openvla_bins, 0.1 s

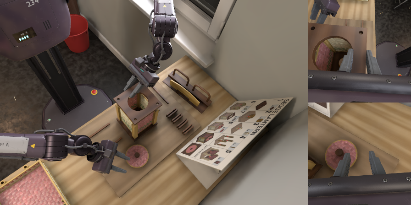R -115 241 835, 64 48 60, -21 86 -46, 39. L -94 -43 838, -59 70 40, -64 -71 31, 26. Base. Camera 943, 7 -46 -89

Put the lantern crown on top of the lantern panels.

128 128 128 128 128 128 91 128 129 129 128 128 128 0 128 128 128
